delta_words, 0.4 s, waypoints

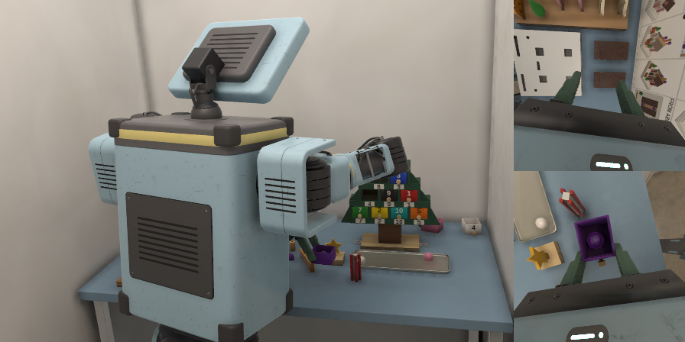R 106 671 1423, 40 91 -15, -36 0 -93, 49. L -141 573 1633, -28 95 14, 45 0 89, 62. Base. Camera 765, -2 28 96, 100 8 0

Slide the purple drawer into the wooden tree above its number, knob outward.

R right 56 up 68 away 25 ccw 25 close 5 L right 0 B500500500
